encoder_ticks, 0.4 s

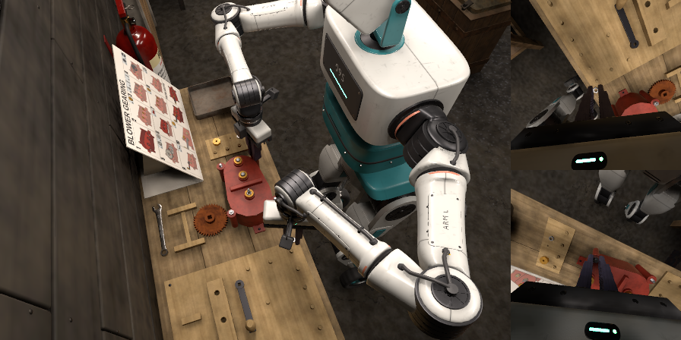R joints 79 26 -86 116 -99 93 71, 355 -61 915, 0 0 -100, -31 95 0, 14. L joints 107 63 -109 131 93 -81 137, 338 241 949, 0 0 -100, 94 -35 0, 12. Torso joints 387. Base. Camera 459 559 1824, -8 -52 -85, -96 27 -7
2950,2346,1067,3371,921,3111,2861,14,3261,2762,803,3541,3106,1121,3601,12,387,0,0,2048

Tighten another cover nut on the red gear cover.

2950,2346,1067,3371,921,3111,2861,25,3261,2762,803,3541,3106,1121,3601,0,387,0,0,2048
